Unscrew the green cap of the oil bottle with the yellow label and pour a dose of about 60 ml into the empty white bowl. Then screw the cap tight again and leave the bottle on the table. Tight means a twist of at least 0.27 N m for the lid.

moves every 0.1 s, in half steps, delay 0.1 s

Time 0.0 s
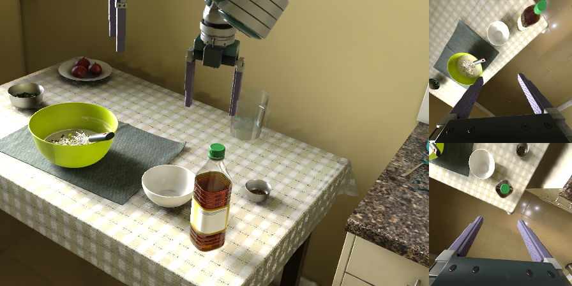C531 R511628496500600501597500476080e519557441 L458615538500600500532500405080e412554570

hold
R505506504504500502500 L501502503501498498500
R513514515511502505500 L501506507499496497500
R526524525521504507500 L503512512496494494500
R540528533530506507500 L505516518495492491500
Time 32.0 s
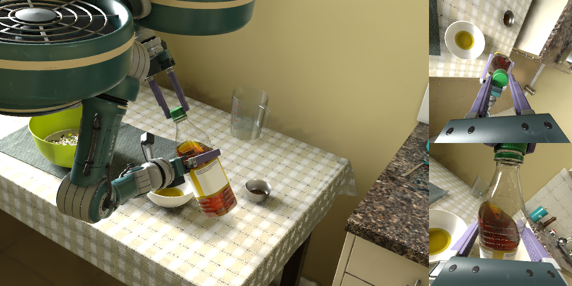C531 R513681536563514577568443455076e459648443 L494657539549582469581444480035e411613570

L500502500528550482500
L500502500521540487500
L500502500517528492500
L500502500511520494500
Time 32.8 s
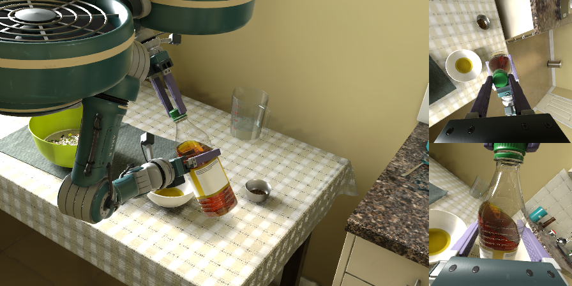C531 R513681536563514577568443455076e459648443 L494657539549581469556443440035e411613570

hold
L500502500505510498500
L500502500511520494500
L500502500514524493500
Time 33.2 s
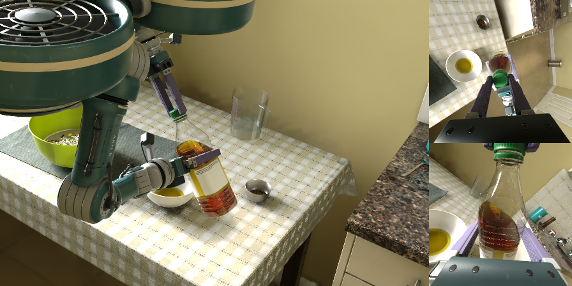C531 R513681536563514577568443454076e459648443 L494657539549581469554444437035e411612570

L500502500514522493500
L500502500511516496500
hold
hold
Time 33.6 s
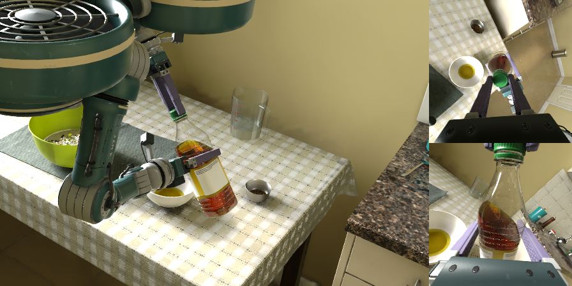C531 R513681536563513577568443454076e459648443 L494657539549581469541447426035e411612570

hold
hold
hold
hold
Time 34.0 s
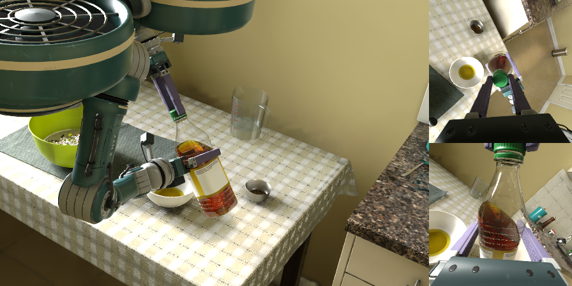C531 R513681536563513577568443454076e459648443 L494657539549581469541447426035e411612570

L500502500505510498500
L500502500511516496500
L500502500508514497500
L500502500504508500521
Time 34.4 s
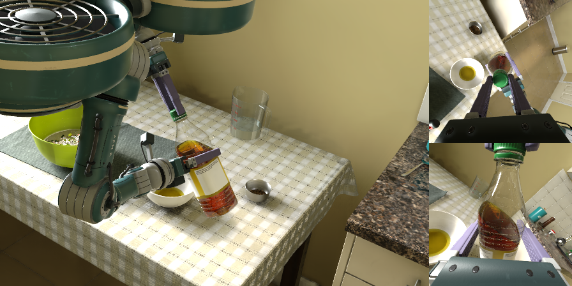C531 R513681536563513576568443454076e459648443 L494657539549581469536449422035e411612571

hold
hold
hold
hold
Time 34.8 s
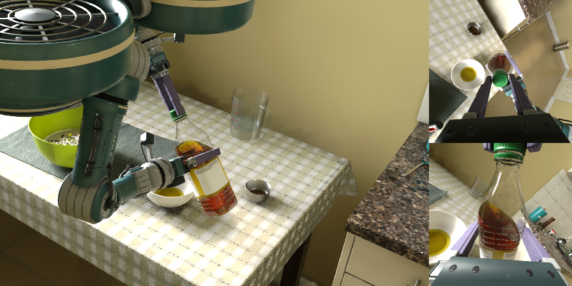C531 R513681536562514577568443455076e459648443 L494657539548582468534449421044e411612570

L502500501
L499496502
L490480508
L477462518
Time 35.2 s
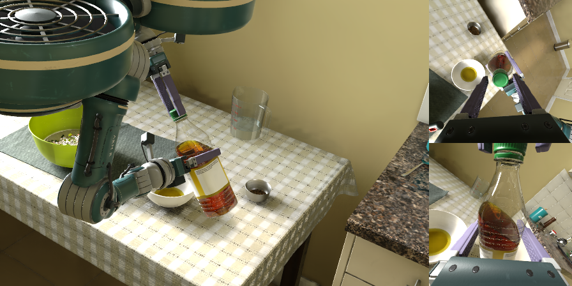C531 R513681536562514577569443455076e459648443 L494657539548582468534450421056e411611571

L457444531
R501496498 L437438542500500500524e439464534
R505498494503504503500 L422450552
R509498484509510509500 L411468561
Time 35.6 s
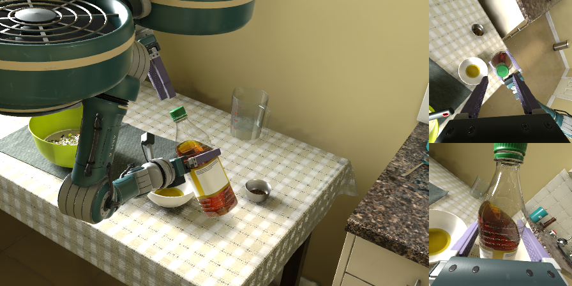C531 R513681536562514577569443455076e459648443 L486647545548582469534450421056e403607575

R516496474516516514500 L406480563
R519498467520520518500 L407486561
R523498464522524519500 L422490551
R521498463522524519500 L444492536
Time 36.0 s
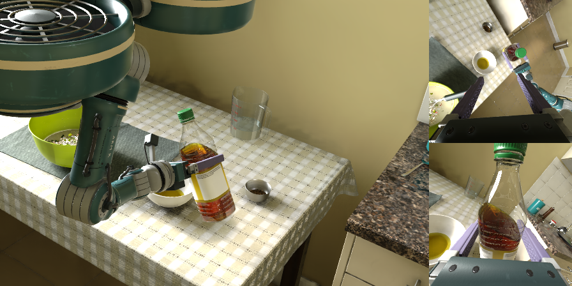C531 R516681531568513572569455443076e458648441 L467642557549582469534450421080e384605579

R523496462523524521500 L469496519
R522496462523524521500 L490498508
R521498463522524519500
R521502463522524519500
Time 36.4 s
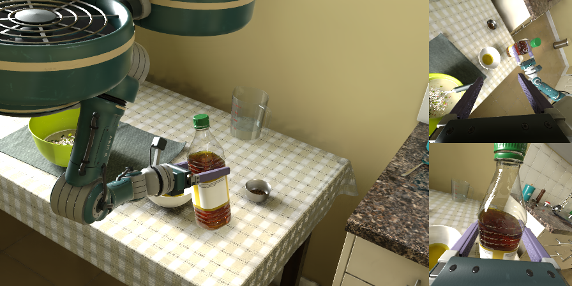C531 R520681524577514562563476426076e456647441 L459641562548582468534449421080e376604578

R520514465522522519500
R518530469519518517500
R511542481512512512500
R506546492
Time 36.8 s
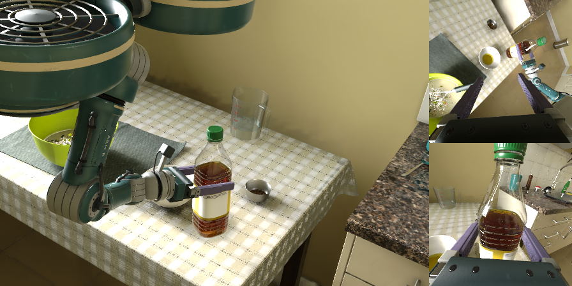C531 R524686516584516551552498415076e456648442 L459641562548582468534450421080e377604578

R500536500
R502524501
R500514500
R502512501501500503514
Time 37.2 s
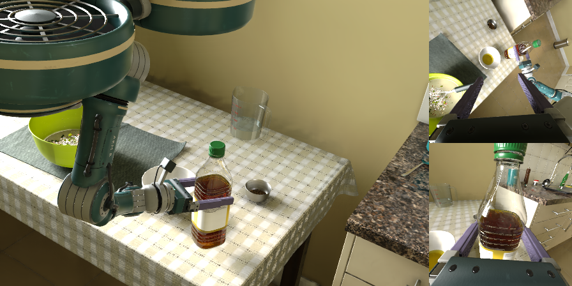C531 R524693516585517550551500414076e459649444 L459641562548582469534450421080e377604578

hold
R502502501500500500500
hold
R498502499
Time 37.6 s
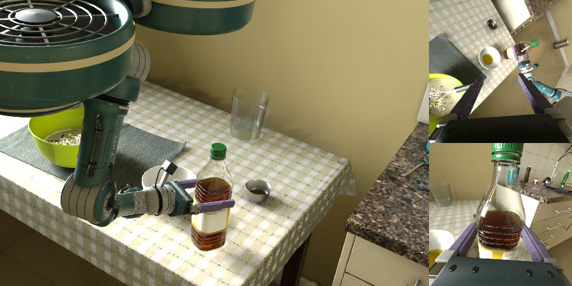C531 R525694516585517550551500414080e460649444 L460641562548582469534450421080e377604578

hold
hold
hold
hold
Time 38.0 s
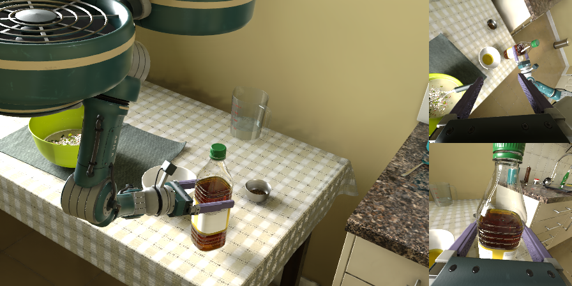C531 R525694516585517550551500414080e460649444 L460641562548582468534450421080e377604578

R499500497
hold
hold
hold
